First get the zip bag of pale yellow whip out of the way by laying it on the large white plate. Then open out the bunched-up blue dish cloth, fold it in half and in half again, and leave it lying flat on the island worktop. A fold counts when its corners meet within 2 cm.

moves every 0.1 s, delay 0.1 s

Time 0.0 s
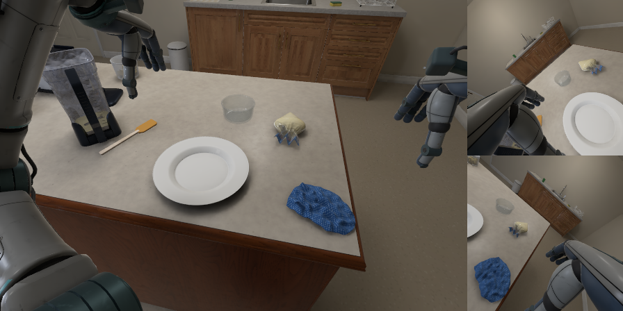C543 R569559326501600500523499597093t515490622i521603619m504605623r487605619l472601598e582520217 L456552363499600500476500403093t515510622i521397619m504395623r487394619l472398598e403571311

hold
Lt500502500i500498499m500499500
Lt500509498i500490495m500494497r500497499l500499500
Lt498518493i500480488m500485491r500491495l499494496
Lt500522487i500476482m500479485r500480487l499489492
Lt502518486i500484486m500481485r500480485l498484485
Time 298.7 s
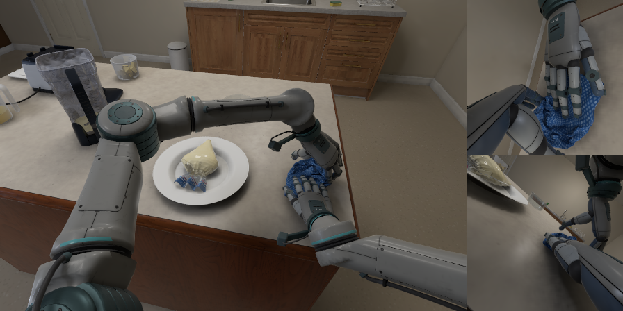C543 R541637340503595530508470595026t556604575i527640592m504649597r482642592l460620581e594560248 L553621366507591542422479559093t515510622i521397619m504395623r488395619l471399598e452565335

hold
R500494501m500499502 L501493501
R500486501 L502485501
R500482500 L503481501
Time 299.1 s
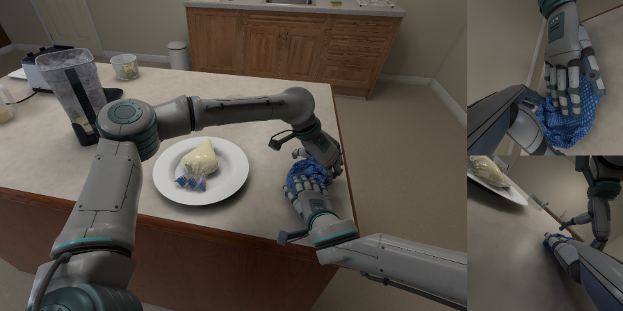C543 R541634340503596529508470595026t556604575i526641592m504649599r482642592l460620581e594558247 L554618366507591542422479558093t515510622i521397619m504395623r488395619l471399598e453563334

R502482498m500501499 L504482501499500500500
R509482491500498500500m500501498 L505482505497500500500
R516483482499495500500 L505483510495499501500
R522486474499494501500 L506485513494499501500
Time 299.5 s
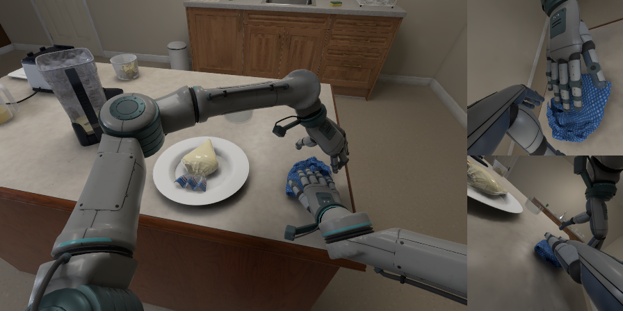C543 R545626336502596529505471596026t556604575i526641592m504649597r482642593l460620581e597552239 L556610369506592538421481559093t515510622i521397619m504395623r488395619l471399598e457561334

R525489469499494501500 L506487515492499502500
R528490467498493500500 L505488516491499502500
R528490468498493500500 L505489516492499501500
R527490469498493500500 L505489516493499501500
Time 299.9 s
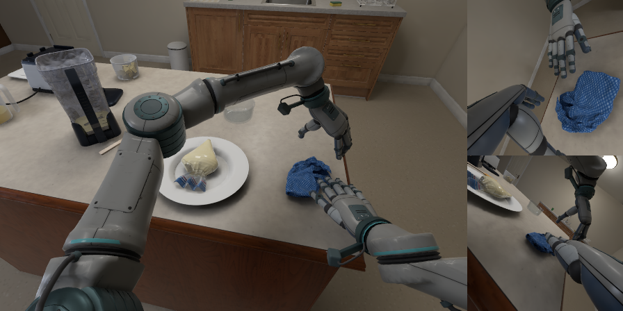C543 R556622322499596528495472596026t556604575i526641592m504649597r482642593l460620581e605548220 L558604375504596526421487560093t515510622i521397619m504395623r488395619l471399598e467561334

R525491470499493500500 L505489515492498502500
R521493475499494500500 L505491512493499502500
R516495481499496500500 L503494509496499501500
R509497490499498500500 L501498505498499500500
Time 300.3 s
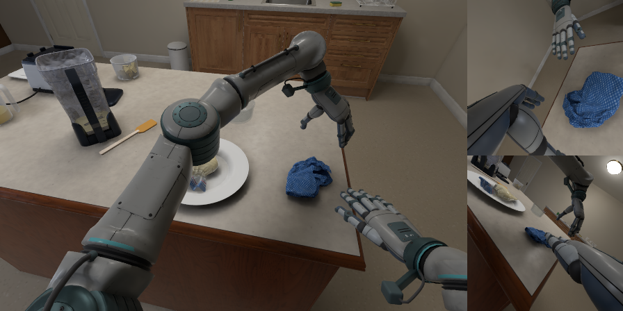C543 R565618311496596527487473595026t556604575i526641592m504649597r482642593l460620581e606545203 L560600380501599517421491560093t515510622i521397619m504395623r488395619l471399598e482563330

hold
hold
hold
Li500499500
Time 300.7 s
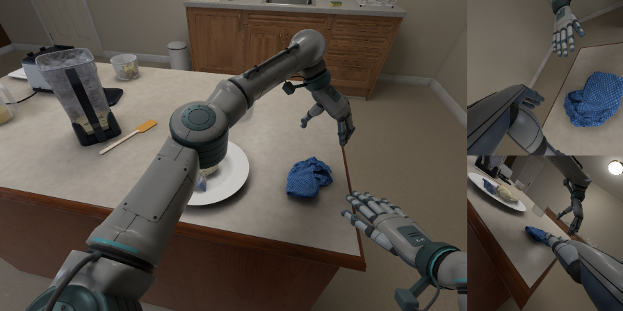C543 R566618310496596526486474595026t556604575i526641592m504649597r482642593l460620581e606544202 L560600380502599516420492560093t515510622i521397619m504395623r488395619l471399598e483563330

Lt517489503i501493497m500497499r500499500
Lt545465498i502481490m500486496r499492497l499498499
Lt558435481i504474483m500472489r498484492l496494496
R500500500 Lt539416461i504472478m500465480r496471480l493488490
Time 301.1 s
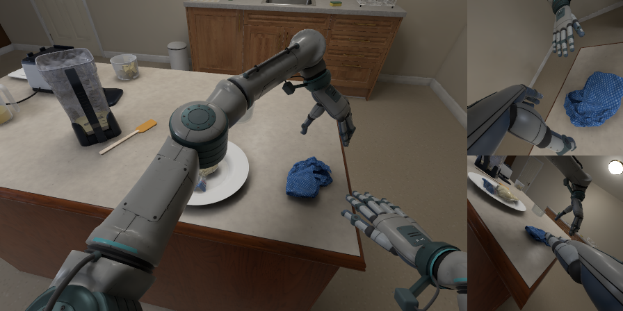C543 R566618310496597526486474596026t556604575i526641592m504649597r482642593l460620581e605544202 L560600380502599516420491560085t560479620i523379610m504380619r487387616l470396597e483563330

Lt496417454i503481482m500472480r496473477l491487488
Lt482448468m500484486r497482483l493488487
Lt478476487i501497496m500493493
Lm500497496r499497497
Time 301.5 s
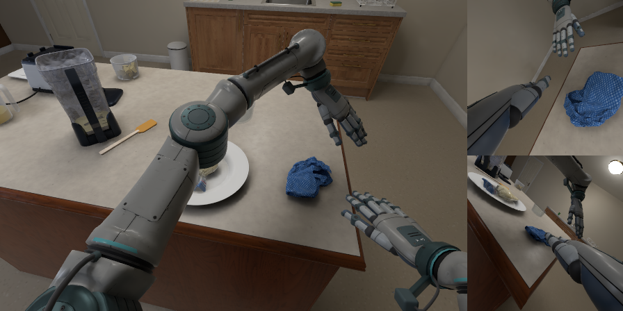C543 R566618310496597526486474596026t556604575i526641592m504649597r482642593l460620581e605544202 L560600380502599516420491560028t561399575i526360593m504352599r483360594l461381583e483563330

R499500502500499500500 L498502501499501500500t495498500
R493501510501494500500 L489510503494503497500m500499499
R487503518503488501500 L480520504489505495500t499499500
R486503520503487501500 L476523506488505494500r500499499
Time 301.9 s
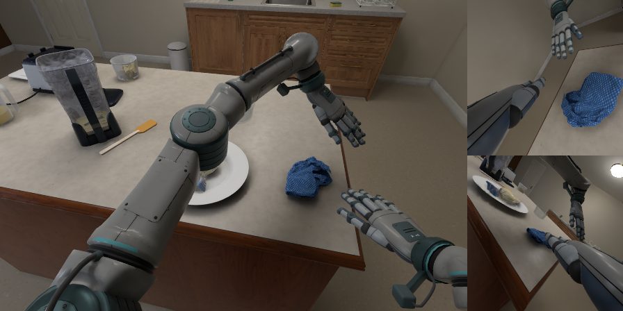C543 R563619314493596527478472593026t556604575i526641592m504649597r482642593l460620581e604543208 L556604381506600508423500563027t556396575i527360592m504350597r482358593l460380582e483567331

R488503518503489501500 L480520505490504495500r500501500
R490501515503490501500 L484515502492504496500r500501500e529516490
R494500509502493501500 L492509498495503498500e530511487
R499500503 L498503497r500499500e515504493
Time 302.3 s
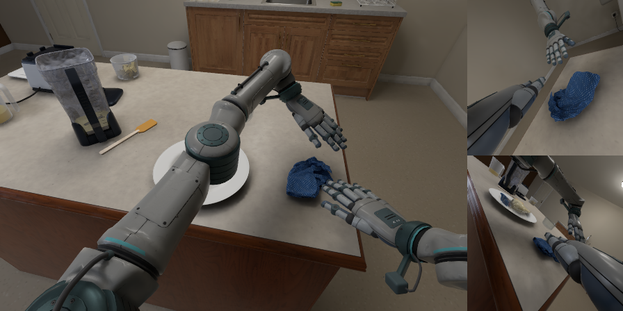C543 R559619321488595529465469588026t556604575i526641592m504649597r482642593l460620581e600538216 L550611382513599495427513567026t556396574i527360592m504350597r482359593l460380582e491573328

Lr500500501e504500498
Lr500499500
R500500501 L500501500
R496503505501497501500 L498506500498500499500e476502511
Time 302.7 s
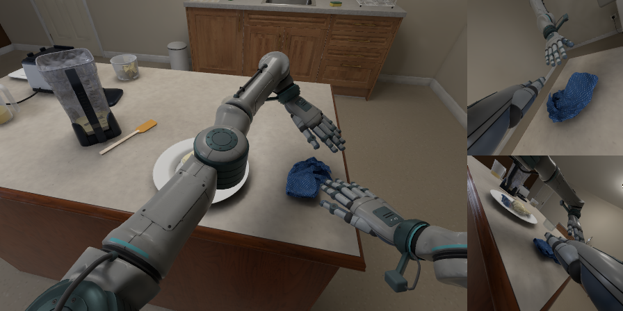C543 R559620321488595529464468588026t556604575i526641592m504649597r482642593l460620581e601539217 L549611382512599495427512567026t556396574i527360592m504350597r482358593l460380582e492573328

R491506511502493502500 L493512499496500497500e457506518
R487509516503490502500 L487517499494500496500r500500499
R484511520504488502500 L485520498493499495500
R484514520505487502500e495514530 L486525496492499495500
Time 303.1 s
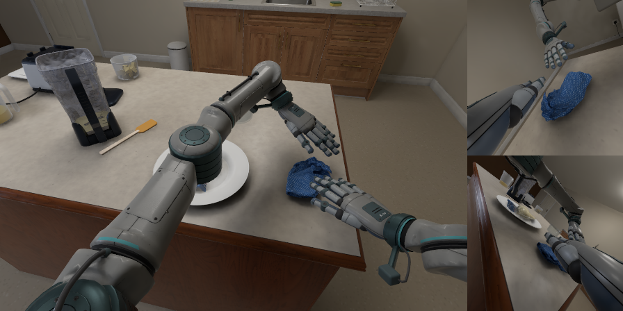C543 R553623327481593531453464581026t556604575i526641592m504649597r482642593l460620581e598540226 L545618380517598487427522565026t556396574i527360592m504350597r482358592l460380582e477577333

R485520518504488502500e499522528 L488530496493500494500
R489526514503491502500e503528523 L491534497494500495500
R494529507502496502500e508531514 L495534498496500497500
R498528502502499501500e511530505 L499531498498500498500
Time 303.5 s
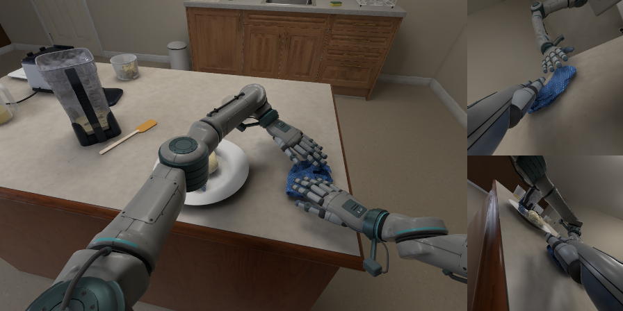C543 R548634333474591532444459572026t556604575i526641592m504649597r482642593l460620581e598550236 L541632379524595478429532563026t556396574i527360592m504350597r482358592l460380582e475586333

R501522500 L502524498
R501516500 L500517498
R500508500 L499509498500500500500
hold
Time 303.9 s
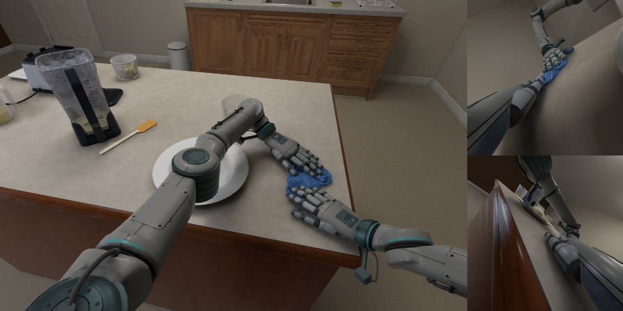C543 R548641334474591533444458571027t556604575i526641592m504650596r482642592l460620581e601558238 L542639378526594477430535562027t555396574i526358590m504349596r482357591l460380582e477589333

hold
Li501502503m500502502
Rm500499502 L501500501i501503503r500501501
Rr500499501 L502491502i501503504
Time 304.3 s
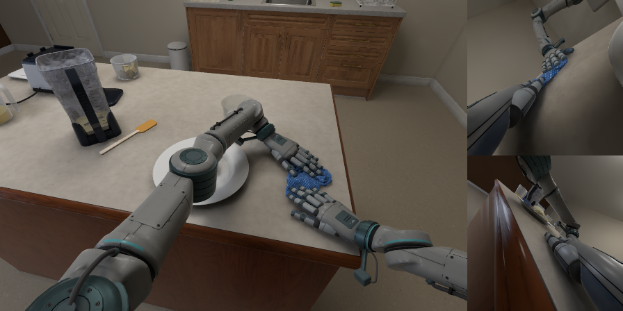C543 R548641334474591534444458571027t556604575i526641592m504650596r482642592l460620581e601558238 L542639378526594477430535562027t555396574i526359591m505350596r482357591l460380582e478589333

L505485500m500502502r501502502
L510492496m500500501r500501501
L512504494500500500500i500499499m500499499
Rm500498502r500499501 L509513495499500499500m500499499
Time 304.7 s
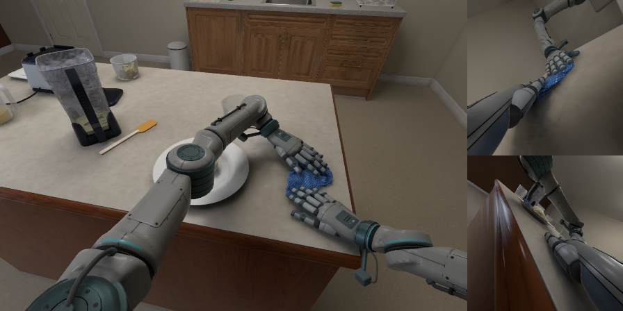C543 R548641334474591534444457571027t556604575i526641592m504650596r482642592l460620581e601558238 L545636377525594477430534562026t555396574i527361594m505350597r482359593l460380582e477588333

L504515497499500499500
L500510499i500499499
Rr500499502 Li500500499
Rm501498503
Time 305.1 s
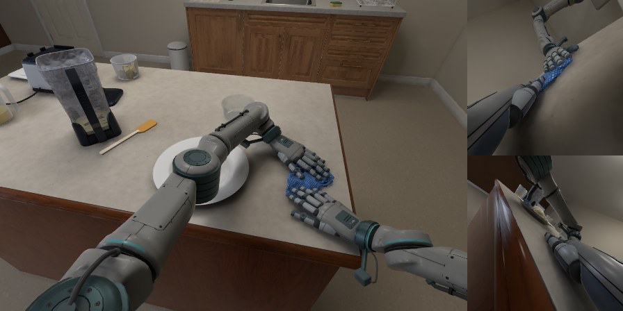C543 R548641334474591534444457571027t556604575i526641592m504650596r482642592l460620581e601558238 L546639376527593476430536562027t555396574i527358591m505349596r482358592l460380582e479590332

L501503501
Lt500501501i500501501m500502502
hold
Rm500499501r500499501 Li499503502
